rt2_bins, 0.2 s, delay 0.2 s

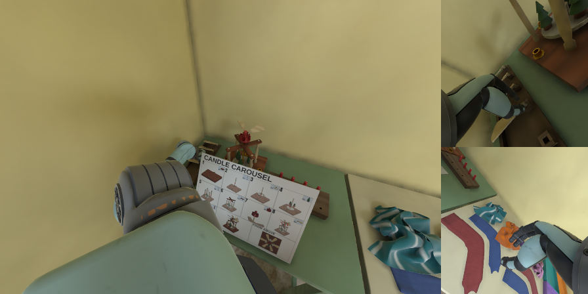R 482 -417 334, 9 -3 -100, 80 59 6, 32, tips 13 17 104, 20 61 105, 6 62 105. L 219 630 49, 0 0 -100, -80 -60 0, 4, tips 13 -28 105, 13 -52 105, 6 -36 62. Base. Head 61 41. Camera 52 74 678, 34 66 -67, 87 -48 -3

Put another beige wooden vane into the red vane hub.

0 128 128 128 128 128 128 154 128 128 128 128 128 128 128 128 128 128 128 127 128 128 128 255 128 125 128 128 129 128 128 128 128 128 128 128 128 128
